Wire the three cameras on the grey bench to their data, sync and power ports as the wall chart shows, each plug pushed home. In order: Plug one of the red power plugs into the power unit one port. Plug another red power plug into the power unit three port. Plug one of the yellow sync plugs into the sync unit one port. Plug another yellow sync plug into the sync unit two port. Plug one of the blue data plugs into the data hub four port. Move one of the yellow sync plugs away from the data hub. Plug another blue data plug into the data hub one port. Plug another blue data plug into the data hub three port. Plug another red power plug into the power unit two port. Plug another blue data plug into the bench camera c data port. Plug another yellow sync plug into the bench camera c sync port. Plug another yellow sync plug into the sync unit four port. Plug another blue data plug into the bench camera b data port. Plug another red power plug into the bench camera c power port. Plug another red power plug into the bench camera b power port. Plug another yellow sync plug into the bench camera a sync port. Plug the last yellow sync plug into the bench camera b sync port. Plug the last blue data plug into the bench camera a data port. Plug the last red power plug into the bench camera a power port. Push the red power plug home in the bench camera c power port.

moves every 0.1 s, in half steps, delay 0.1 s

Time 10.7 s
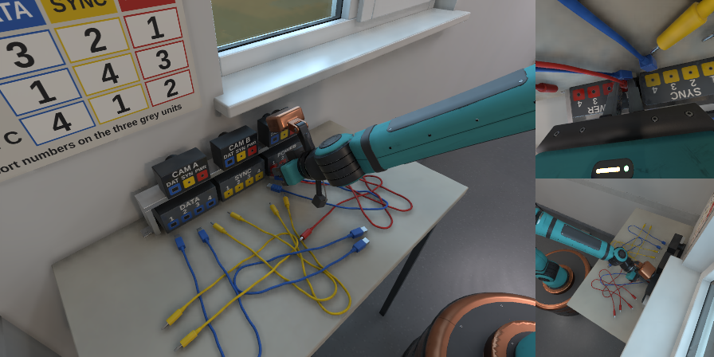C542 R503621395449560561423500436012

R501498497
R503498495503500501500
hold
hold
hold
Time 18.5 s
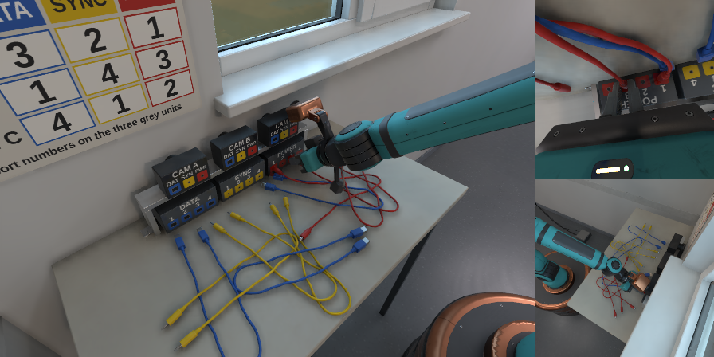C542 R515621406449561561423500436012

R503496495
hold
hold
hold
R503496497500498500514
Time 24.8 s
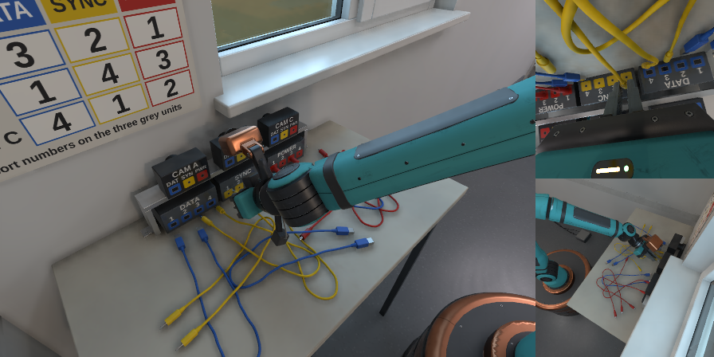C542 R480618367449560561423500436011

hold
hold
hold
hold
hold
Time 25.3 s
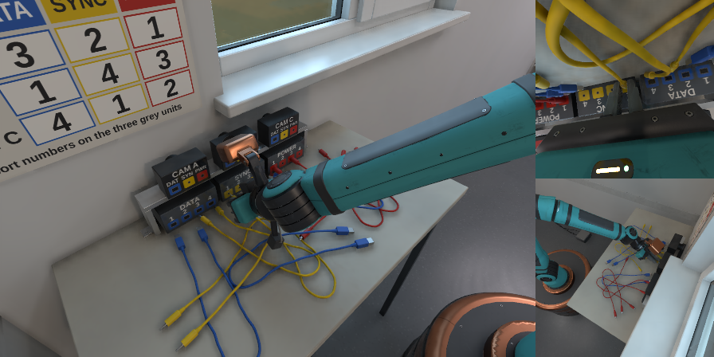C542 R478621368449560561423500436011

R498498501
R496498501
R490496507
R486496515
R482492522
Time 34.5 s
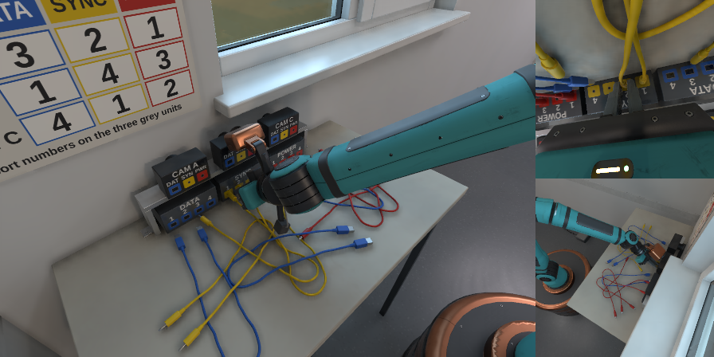C542 R481620376450562560423500436011

R502500499
hold
hold
hold
hold
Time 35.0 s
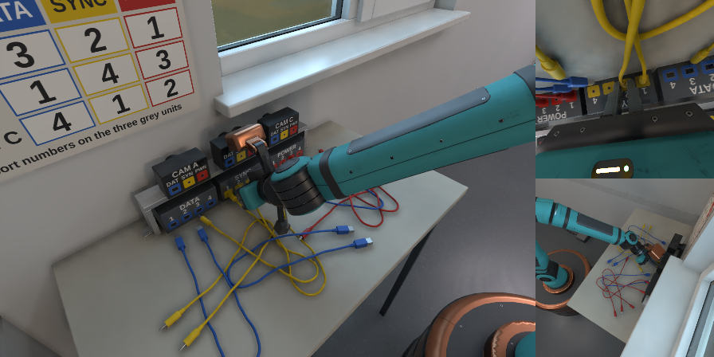C542 R481620376448560561423499436011

R501496504
R500492506
R497490509
R493490513
hold
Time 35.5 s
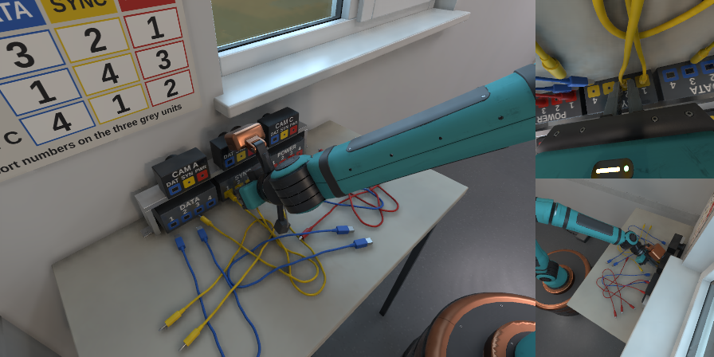C542 R481620376449562560424499436011

hold
hold
hold
hold
R501496504
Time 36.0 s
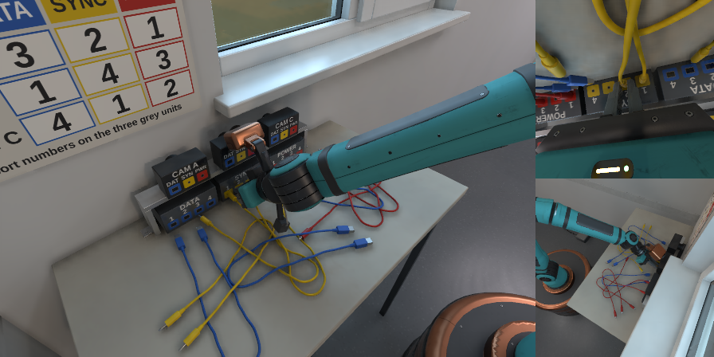C542 R481620377449562560424499436011

R504498499
R506500498
hold
R506498498
hold
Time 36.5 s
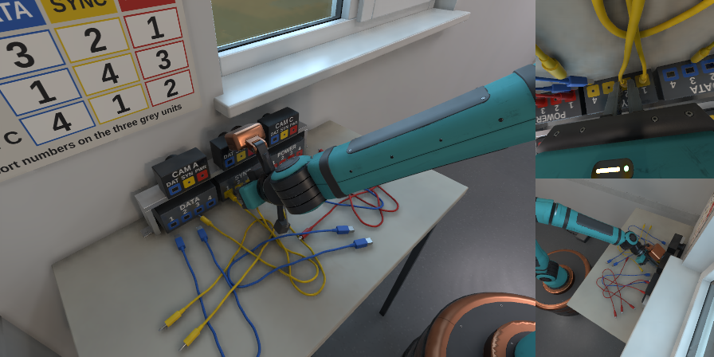C542 R481620377448560560424499435011

hold
R506498498499502498514
R506498498499502498513
hold
hold
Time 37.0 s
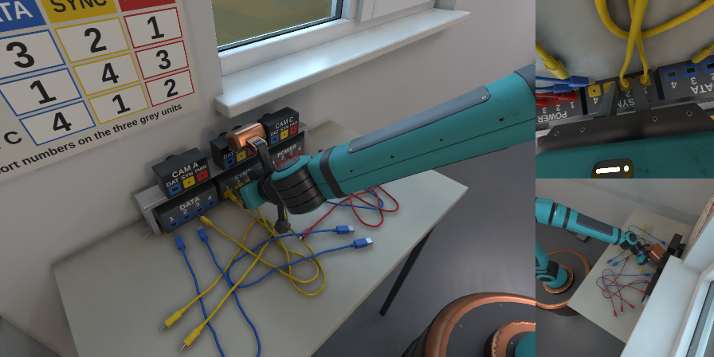C542 R482620377449561561423499436024

R509490495503500501500
R524472484503498501500
R540460481503490501500
R552458484503476501500
R555470495501462502500
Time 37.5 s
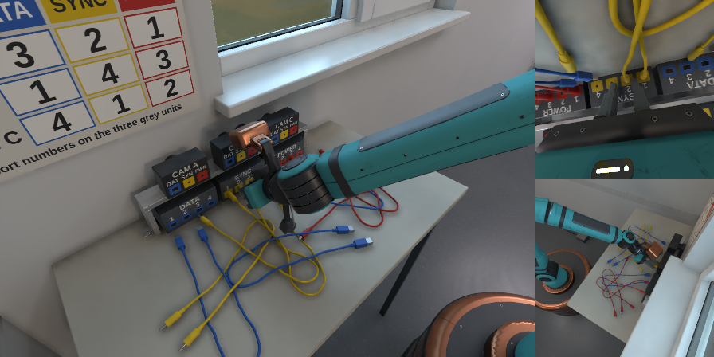C542 R486616374446560559426500433024

R550482505501452502500
R543494510500452500500
R533496511500458500500
R526498511500466500500
R522500510501472502500
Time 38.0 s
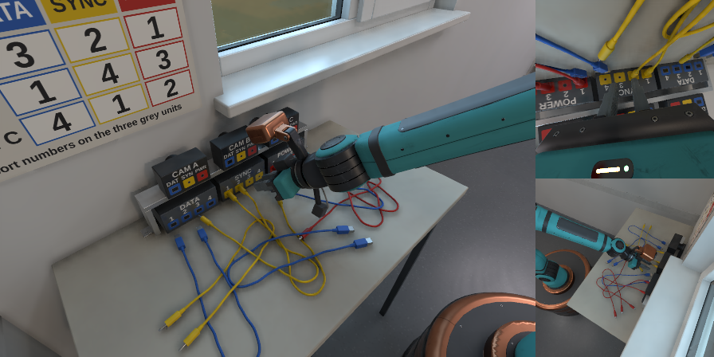C542 R493614376432560542448500415024

R520502511501478502500
R518504511500478500500
R526504517500480500500
R537508526499482498500
R540506527
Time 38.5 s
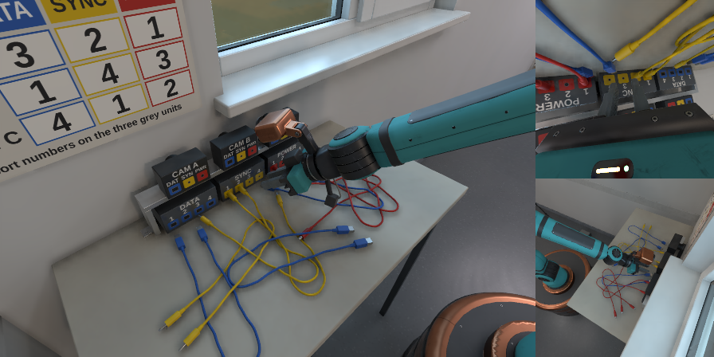C542 R497616379426559532460500408024

R531504520499492498500
hold
hold
hold
R502498499
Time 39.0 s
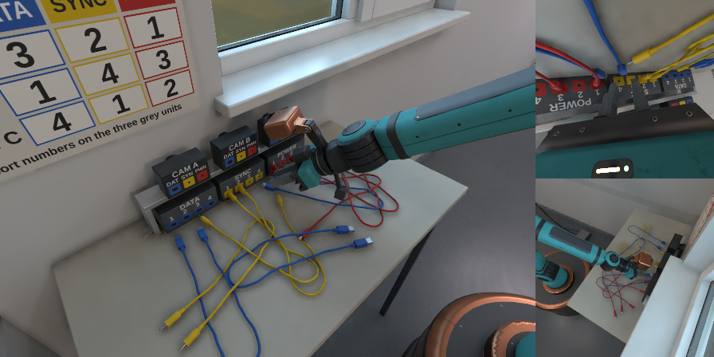C542 R501616381426560529464500407024

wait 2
R492510502500502500500
R487522504
R485532505
R489534504498502501500
R494526502
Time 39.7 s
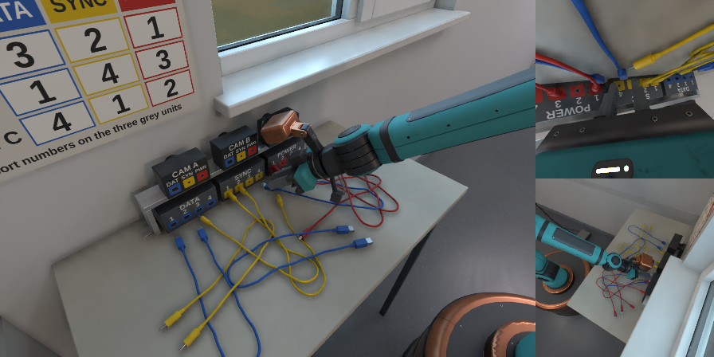C542 R499621382426560530463500407024

R498518501
R500510500
hold
hold
hold
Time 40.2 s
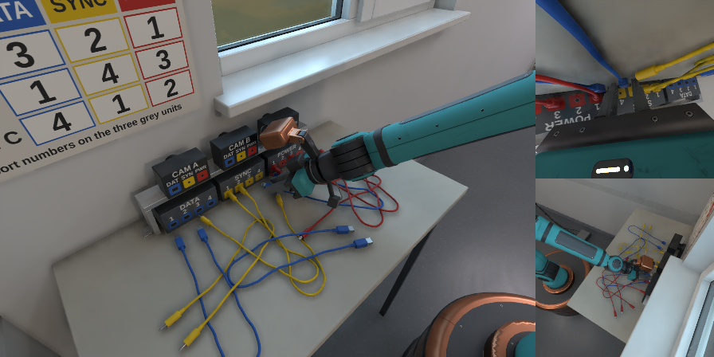C542 R498623382426560530462500407024

hold
R502498499500500500476
hold
hold
hold
R501492497
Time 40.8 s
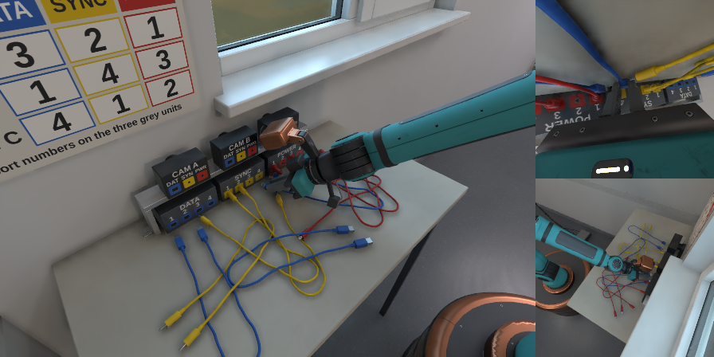C542 R498624382426560530463500407014

R496474493501502502500
R490454488503504503500
R484444482504510505500
R481446479503512503500
R480456477501514502500
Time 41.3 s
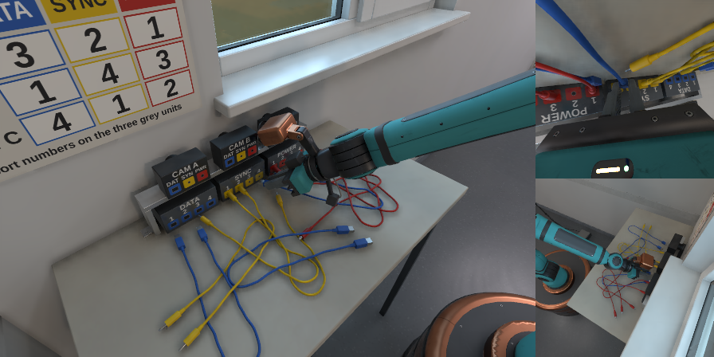C542 R497618381426559532460500408014

R479464479501516502500
R477472480501516502500
R476478478500518500500
R467482468500524500500
R456484459500532500500
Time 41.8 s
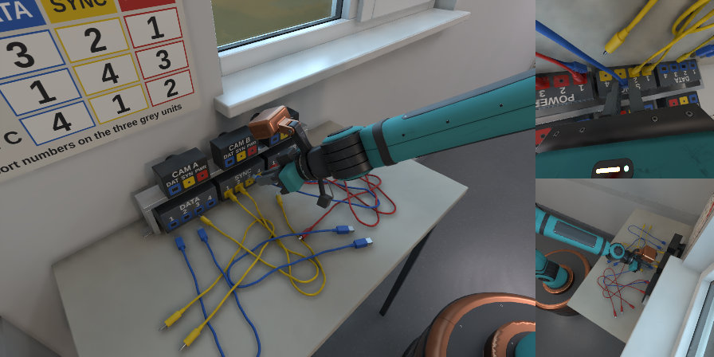C542 R492613377430559540451500413014

R444486448500540500500
R435488441500544500500
R427488433502544499500
R423488428502540499500
R428488430502530499500
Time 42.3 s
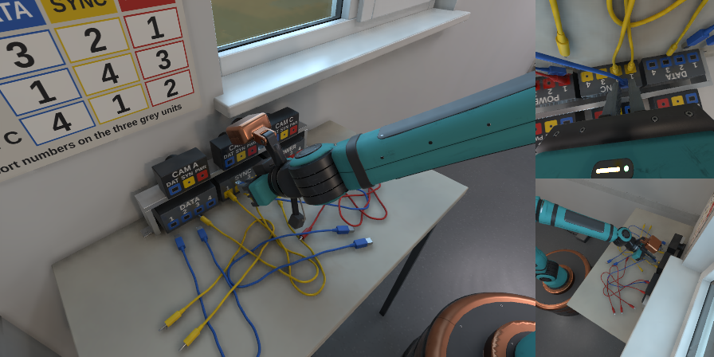C542 R481611367442559557430500429014

R439490439
R460494460
hold
hold
hold
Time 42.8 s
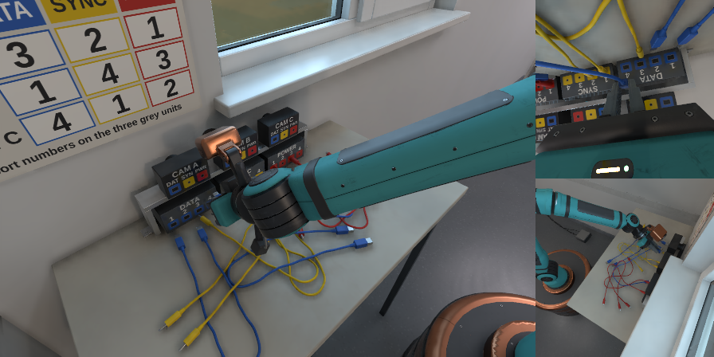C542 R471610358449559563423501436014

hold
hold
R499516498498500501500
R498536501
R491552505
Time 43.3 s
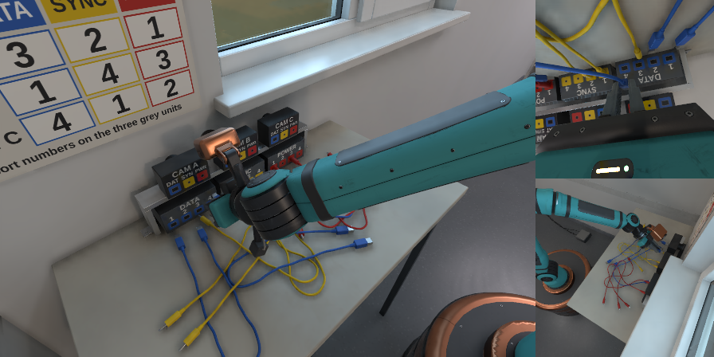C542 R471612358449559562423500436014

R488556510
R487544512
R487530512500498500500
R492516509
hold
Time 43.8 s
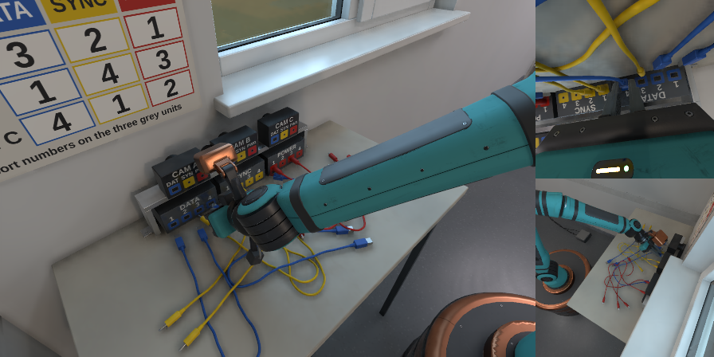C542 R468620360448560562423500436014

R501500502500500500500
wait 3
R500496500
R499494503
R495494510
R490494516
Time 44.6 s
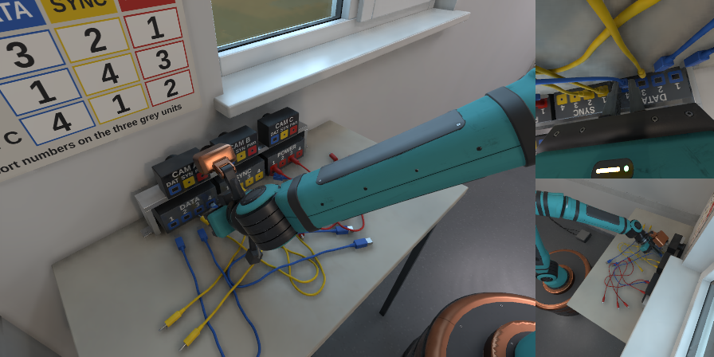C542 R468621361449560562423500436014

R484494522
R481492525
R482490522
R488492514
R497494503
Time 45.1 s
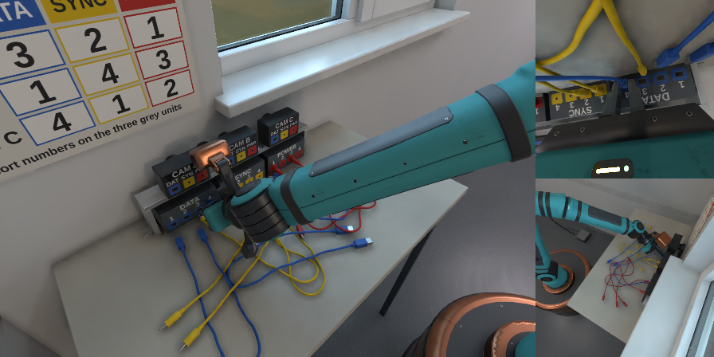C542 R465620364450561561423501436014

R501496497
R503498497
hold
hold
hold
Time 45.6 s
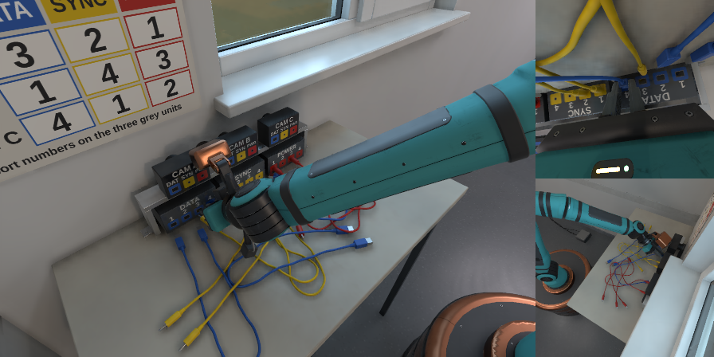C542 R465620364449560562423500436014

R504496499500500500515
R502496499500500500507
hold
hold
R503494497
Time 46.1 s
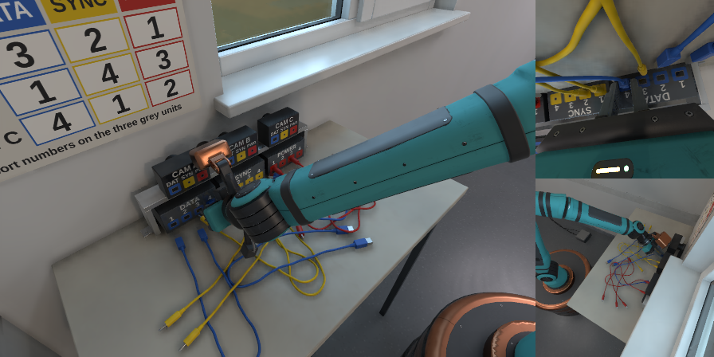C542 R465620364449560562423500436021

R512480486
R518466471500496500500
R517460459500484500500
R507466454497472499500
R486484456497470499500
R472500463497476499500
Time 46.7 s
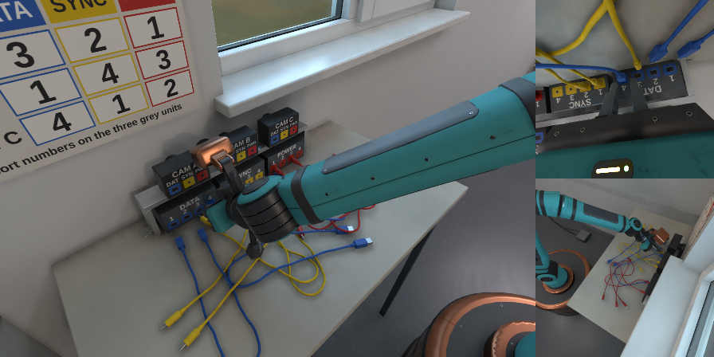C542 R467615358444560557429500430021

R473506473500484500500
R483504484
hold
hold
hold
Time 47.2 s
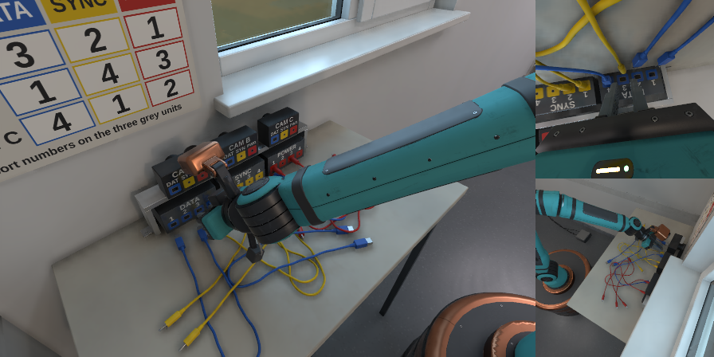C542 R463616354439560552435500424021

R497510505498500501497
R495524510
R493534511498500501507
R494536508
R497528503
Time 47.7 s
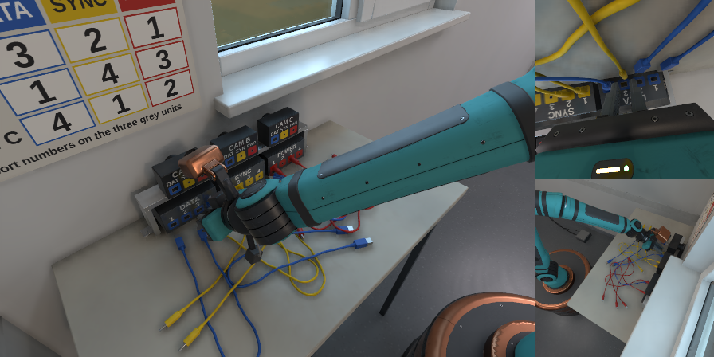C542 R462621355439561551436500424018

R500520500
R502512499
hold
hold
hold
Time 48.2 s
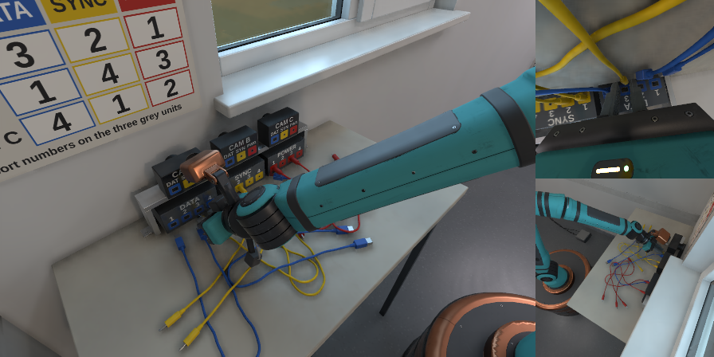C542 R462622356438560551435499424018

hold
R503512501501500497496
R503512503
R504512505
hold
hold
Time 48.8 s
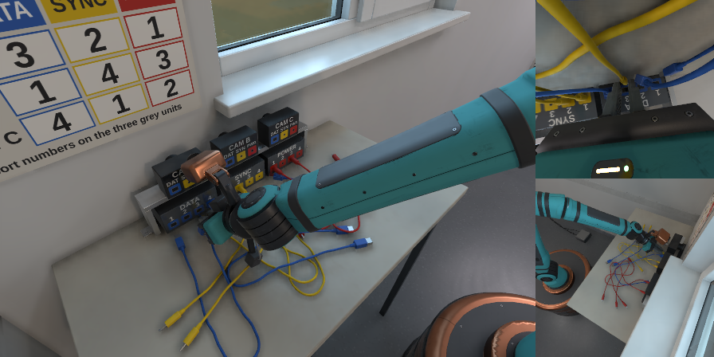C542 R462623356438559551435499424013

hold
hold
hold
hold
R504498499500500500486
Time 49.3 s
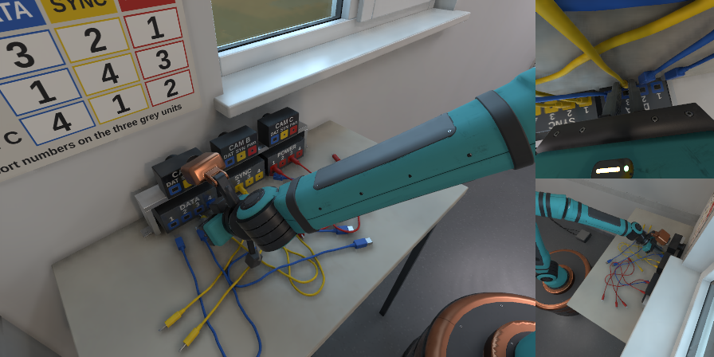C542 R462624356439560551435500424014

hold
hold
R502498499
R501486491500498500500
R499464477500496500500
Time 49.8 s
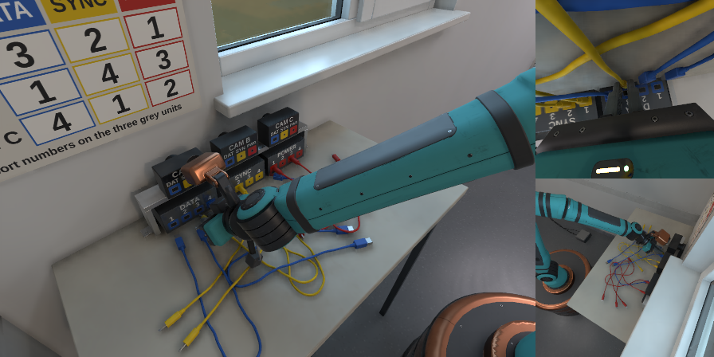C542 R462624356439560551436500423011

R493448456501488502500
R484440434501474504500
R474452418501460504500
R468468411501452504500
R466482412501448504500
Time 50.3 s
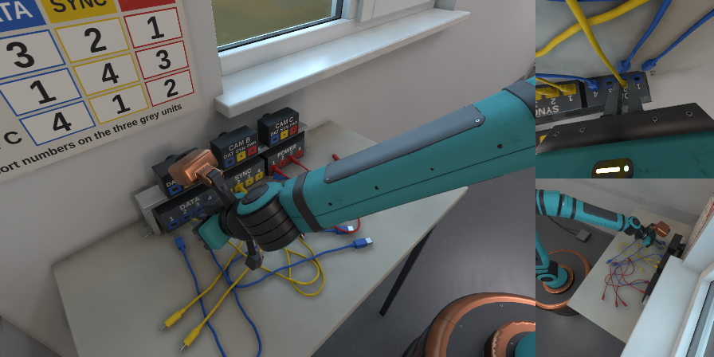C542 R459616345431559541449500414011

R464492413501446504500
R467496420501450504500
R472498429501456502500
R478500442499466503500
R484502457498476501500
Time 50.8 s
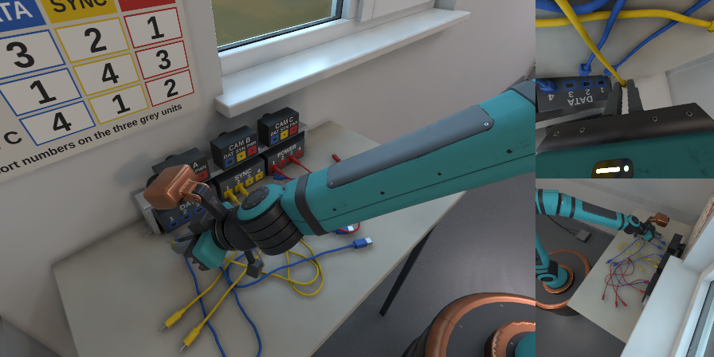C542 R452615330420557519477500403011

R491502471498484501500
R495502485500492500500
hold
R501498497
hold
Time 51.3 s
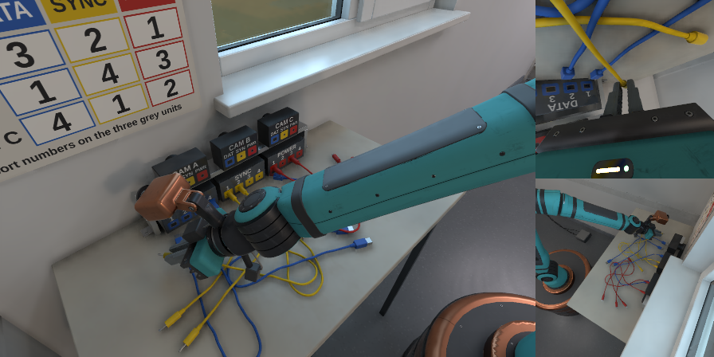C542 R451616327419557514483500401011

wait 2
R500500494500496500500
R498506486500492500500
R495516476499486498500
R492526469499484496500
R490534469498488494500
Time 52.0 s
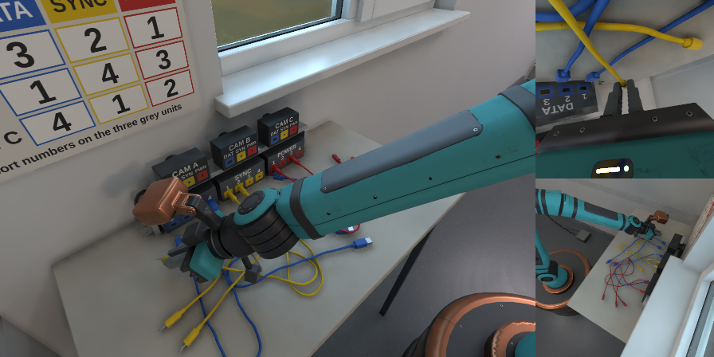C542 R450618324419558509489500401011

R492536473498494494500
R494528481
hold
hold
hold
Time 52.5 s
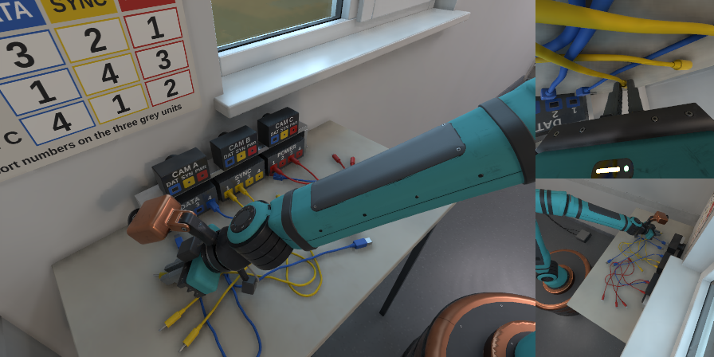C542 R448623321420560507491500400011

hold
hold
R502496499502500499514
R502496499502500499513
hold
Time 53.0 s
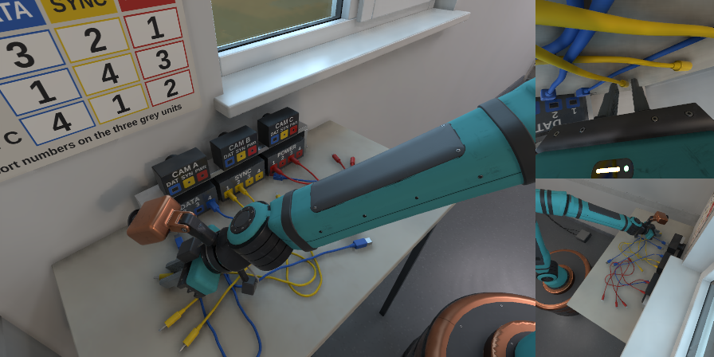C542 R448623321420560507491500400024

R503484503501500502500
R506464506499500504500
R506454513500504506500
R507458515500510506500
R505472515501518504500
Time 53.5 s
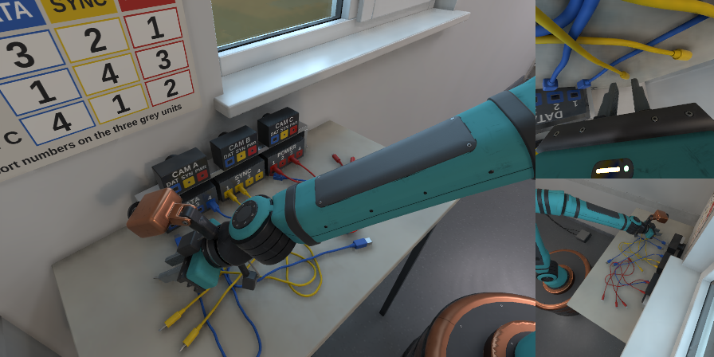C542 R449618322419558508490500401024

R504484513501524502500
R505488515500534500500
R508488519500548500500
R507490523499560498500
R510490524499568498500
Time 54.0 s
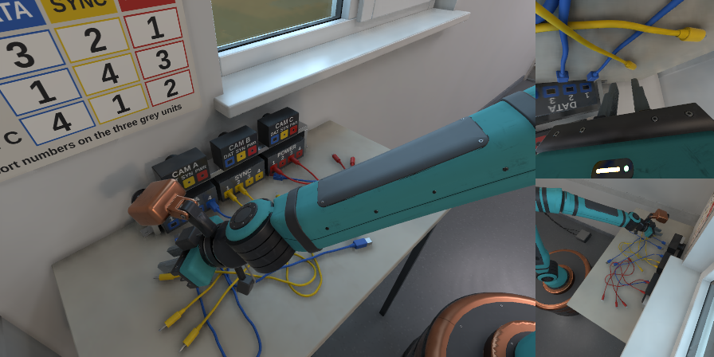C542 R449616326423558527467499406024

R508492527499574498500
R510494526501576497500
R510498526501576497500
R510498526499576498500
R510500532499566496500
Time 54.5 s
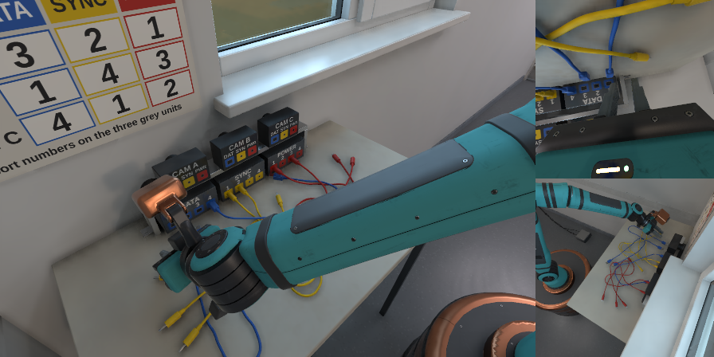C542 R451616331444559559427500431024

R509500543497550497500
R509500541497532497500
R507498529
R505498515
hold
